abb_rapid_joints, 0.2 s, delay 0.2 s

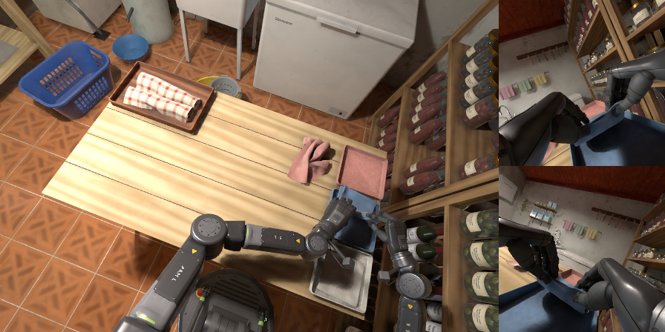R joints 16 42 -8 94 -97 30 156, 569 -292 76, 52 46 -72, 75 15 64, 0, tips 16 36 126, 22 51 126, 3 50 127, -13 47 122, -27 49 109. L joints 64 -2 -88 74 -16 -51 100, 567 -214 76, 53 -43 -73, -76 15 -63, 0, tips 15 -38 126, 22 -54 127, 3 -51 128, -13 -47 122, -28 -49 110. Torso joints 330. Base. Camera 259 119 858, 39 5 -92, 35 -93 9
T_ROB_R: MoveAbsJ [15.7,41.7,-7.8,93.9,-96.9,29.9,156.0], vmax, fine, tool0;
T_ROB_R: g_MoveTo 0.0;
T_ROB_R: Set_thumb [16.0,35.8,126.1];
T_ROB_R: Set_index [21.9,51.0,125.8];
T_ROB_R: Set_middle [3.3,49.9,127.0];
T_ROB_R: Set_ring [-12.5,47.0,121.9];
T_ROB_R: Set_little [-27.2,49.1,109.5];
T_ROB_L: MoveAbsJ [63.5,-2.3,-87.7,74.4,-15.7,-50.9,100.2], vmax, fine, tool0;
T_ROB_L: g_MoveTo 0.0;
T_ROB_L: Set_thumb [15.4,-37.6,126.0];
T_ROB_L: Set_index [21.7,-54.2,126.5];
T_ROB_L: Set_middle [3.2,-50.8,127.6];
T_ROB_L: Set_ring [-13.0,-47.0,121.9];
T_ROB_L: Set_little [-27.7,-49.1,109.5];
Set_torso [330.1];
Set_base [0.0,0.0,0.0];

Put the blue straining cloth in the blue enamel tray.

T_ROB_R: MoveAbsJ [14.6,42.0,-7.6,94.6,-97.0,29.7,156.7], vmax, fine, tool0;
T_ROB_R: g_MoveTo 0.5;
T_ROB_R: Set_thumb [15.9,54.6,120.2];
T_ROB_R: Set_index [20.3,40.9,121.8];
T_ROB_R: Set_middle [4.1,43.0,123.4];
T_ROB_R: Set_ring [-12.5,46.9,121.9];
T_ROB_R: Set_little [-27.2,49.3,109.4];
T_ROB_L: MoveAbsJ [63.4,-1.9,-88.2,75.4,-15.3,-51.5,100.6], vmax, fine, tool0;
T_ROB_L: Set_thumb [16.1,-54.0,120.9];
T_ROB_L: Set_index [20.3,-43.6,122.9];
T_ROB_L: Set_middle [4.2,-43.3,123.8];
T_ROB_L: Set_ring [-12.9,-47.6,121.7];
